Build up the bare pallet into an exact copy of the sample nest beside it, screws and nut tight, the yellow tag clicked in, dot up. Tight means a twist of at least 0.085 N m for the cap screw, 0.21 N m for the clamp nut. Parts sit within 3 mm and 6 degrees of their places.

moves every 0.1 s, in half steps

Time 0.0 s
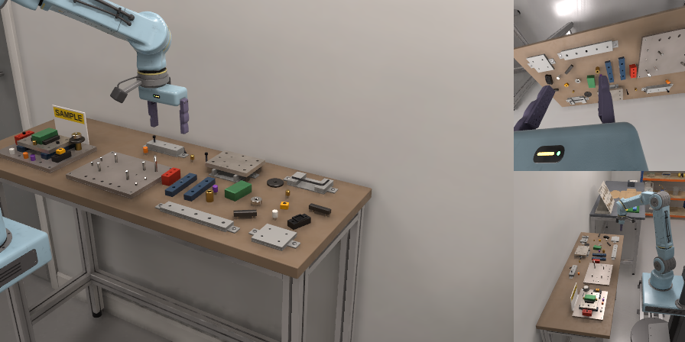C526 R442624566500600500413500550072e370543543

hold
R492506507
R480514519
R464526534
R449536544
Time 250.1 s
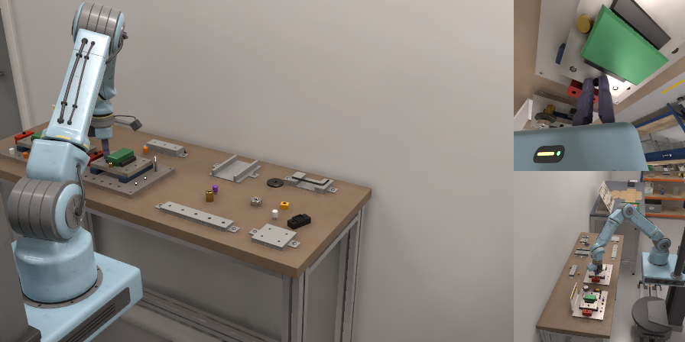C526 R393675635500600500512500401008e414572575

R494498500498602501500
R494498500500602500500
R494498500500602500500
R494498502500602500500
R494498502500602500500
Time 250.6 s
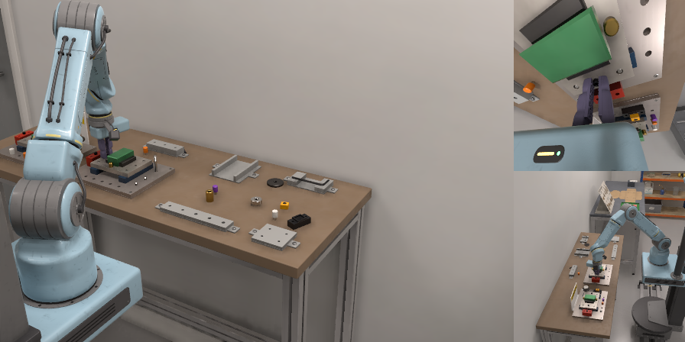C526 R392675635500600500425500434008e404570574

R495498504500600500500
R495500504500602500500
R497500503500602500500
R498500505500604500500
R498500505500604500500
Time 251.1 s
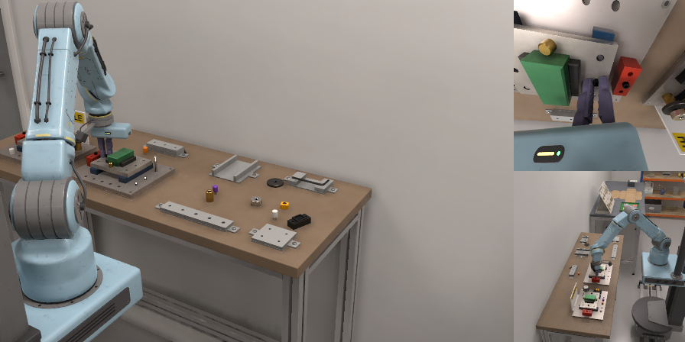C526 R392675636500600500403500525008e394570574

R500498504500602500500
R500498504500602500500
R500498504500602500500
R501498504500602500500e455508501
R501498502500602500500
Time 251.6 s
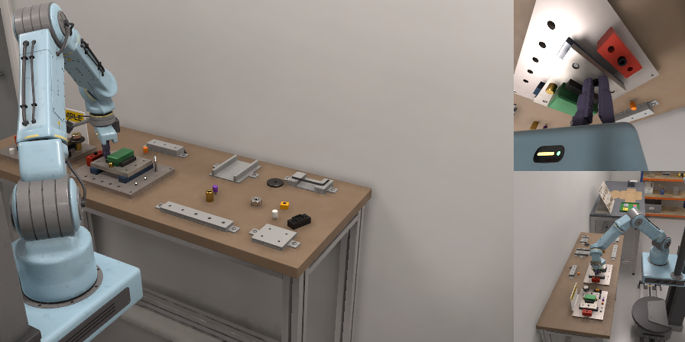C526 R392675637500600500457500590008e383571575

R501498502500602500500
R503498501501602502500
R503498501501602502500
R502498499500602500500
R502498499500602500500
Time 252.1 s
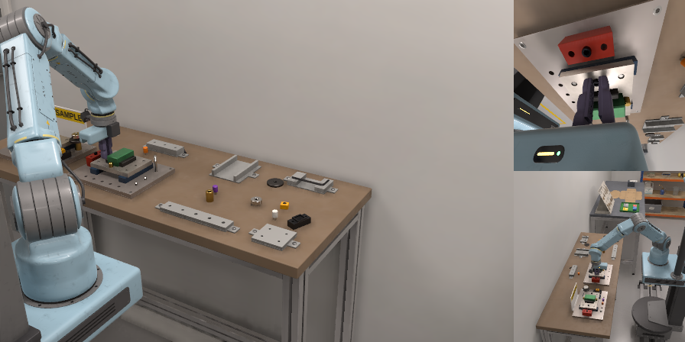C526 R393675636500600500551500586008e372575575

R502498499500602500500
R502498499500602500500
R499498498502602499500
R499498498502602499500
R499498498500590500500
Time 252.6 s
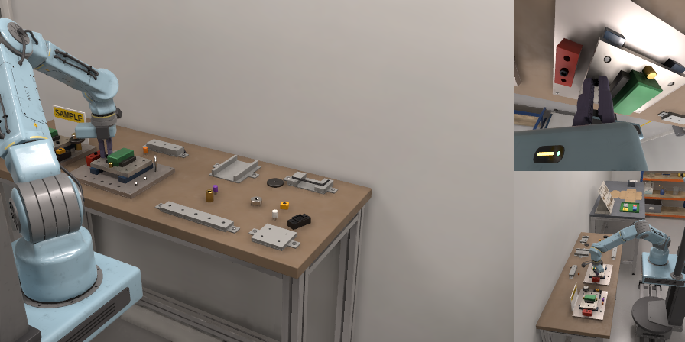C526 R394675636500600500600500499008e361581575

R499498498500572500500
R500498500502542499500
R500498500502514499500
hold
hold
hold
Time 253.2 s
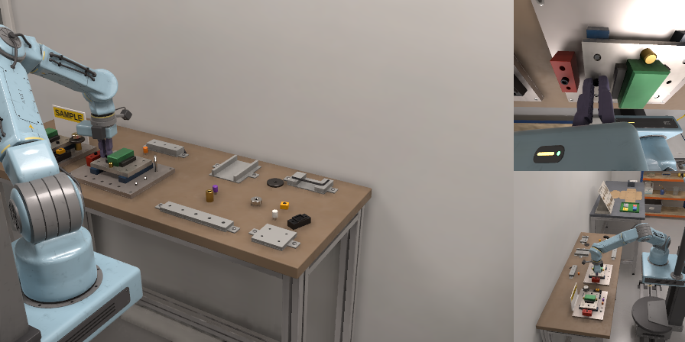C526 R394675635500600500596500473008e356584575

R500496500500500500514
R502496499500500500504
R502496499
R502500499500494500500
R503500501500468500500
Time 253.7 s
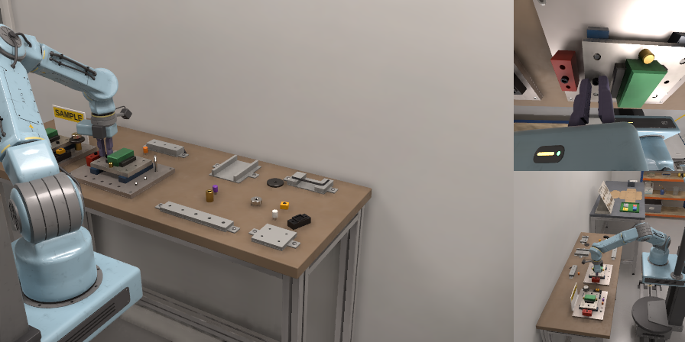C526 R394674635500600500597500477012e356583574

R501500504500440500500
R500500504500418500500
R500500504498404501500
R498500507498400501500
R498500507500398500500
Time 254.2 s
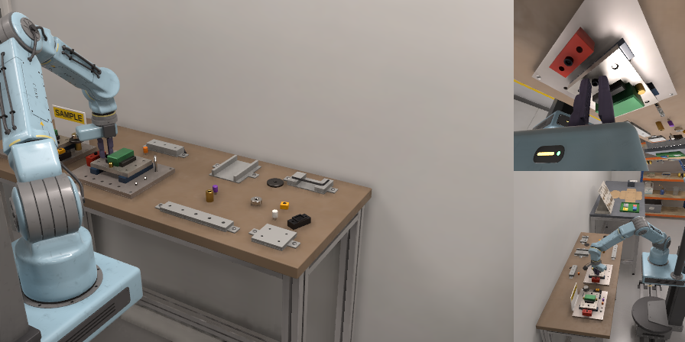C526 R394674637500600500582500557012e366578575

R496498506500398500500
R494498502500398500500
R494500502500398500500
R496500500498398501500
R496498500498398501500
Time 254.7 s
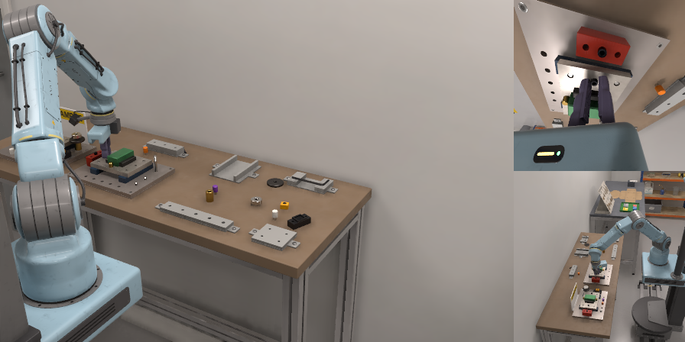C526 R393674637500600500499500600012e378573575

R493500498500398500500
R493500498500398500500
R497500497500398500500
R498500494500398500500
R498500494500398500500
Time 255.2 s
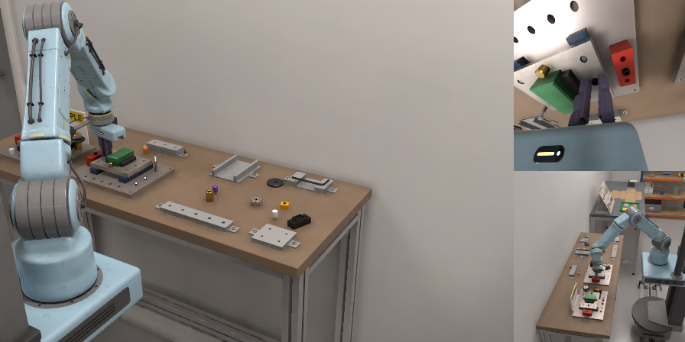C526 R392674636500600500417500555012e388570574

R496500495500400500500
R498500494500398500500
R500500494500398500500
R502500495500398500500
R502500495500398500500
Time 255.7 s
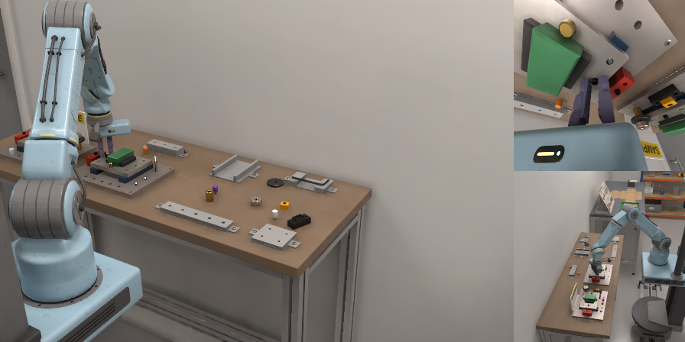C526 R391674635500600500407500462012e399569574

R502500495500398500500
R504500494500398500500
R505500496500398500500
R506500498500398500500
R506500500500398500500e530506501
